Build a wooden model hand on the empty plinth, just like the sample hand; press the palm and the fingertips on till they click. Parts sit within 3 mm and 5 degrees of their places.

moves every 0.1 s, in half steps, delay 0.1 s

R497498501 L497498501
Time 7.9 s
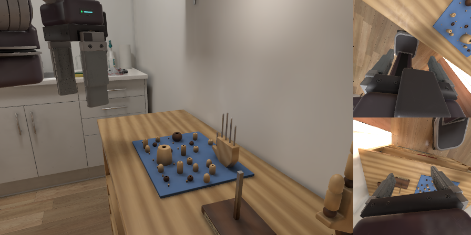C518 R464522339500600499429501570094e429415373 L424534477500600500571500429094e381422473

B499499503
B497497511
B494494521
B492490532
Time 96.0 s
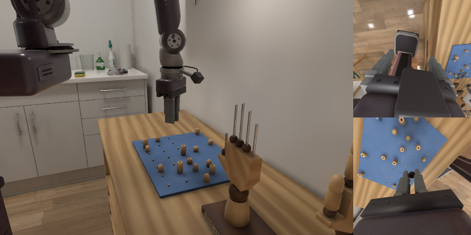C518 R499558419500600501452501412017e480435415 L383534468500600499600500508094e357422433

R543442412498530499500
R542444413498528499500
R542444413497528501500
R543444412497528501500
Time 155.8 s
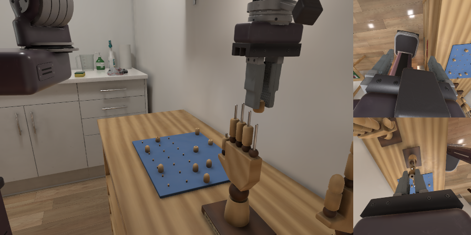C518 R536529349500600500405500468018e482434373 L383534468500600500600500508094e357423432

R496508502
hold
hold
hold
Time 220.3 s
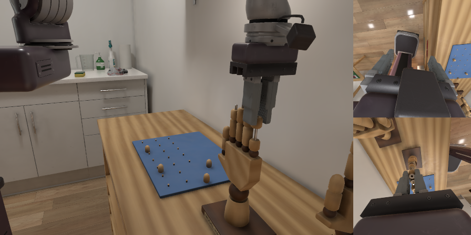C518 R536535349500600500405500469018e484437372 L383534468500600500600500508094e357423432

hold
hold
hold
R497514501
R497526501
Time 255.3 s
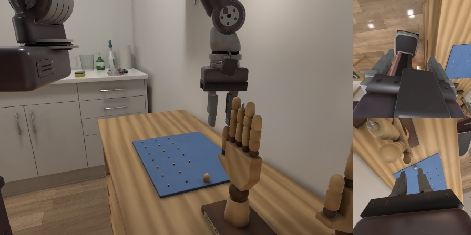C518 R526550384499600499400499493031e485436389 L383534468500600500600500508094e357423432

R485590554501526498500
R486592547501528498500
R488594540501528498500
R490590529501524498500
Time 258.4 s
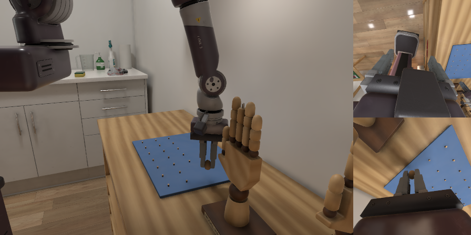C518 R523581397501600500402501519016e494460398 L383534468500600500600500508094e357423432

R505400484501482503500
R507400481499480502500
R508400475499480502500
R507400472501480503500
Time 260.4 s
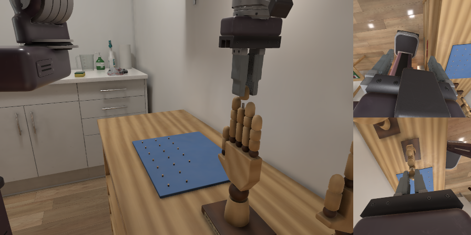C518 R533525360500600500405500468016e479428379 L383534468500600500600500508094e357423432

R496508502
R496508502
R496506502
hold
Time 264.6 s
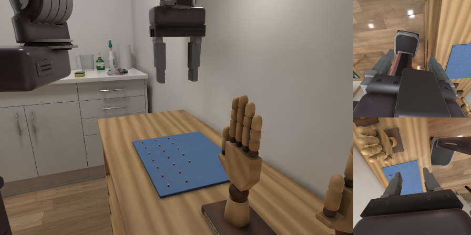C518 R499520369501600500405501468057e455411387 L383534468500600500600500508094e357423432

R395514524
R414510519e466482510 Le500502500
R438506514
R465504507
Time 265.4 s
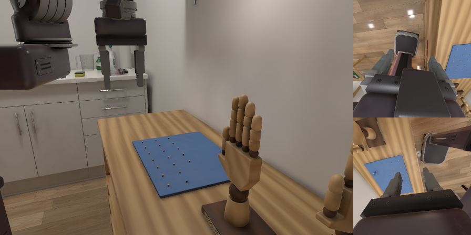C518 R473524375500600500405500468057e442406391 L383534468500600500600500508094e357423432

hold
hold
hold
hold
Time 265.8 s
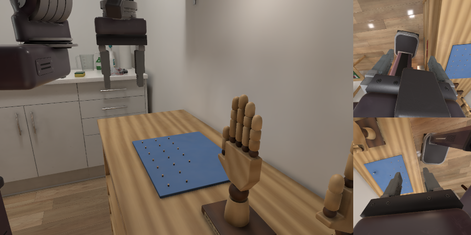C518 R473524375500600500405500468057e442406390 L383534468500600500600500508094e357423432

hold
hold
hold
hold
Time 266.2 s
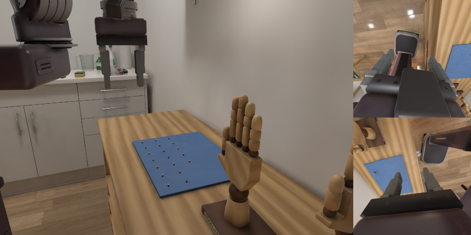C518 R473524375500600500405500468057e442406390 L383534468500600500600500508094e357423432

done
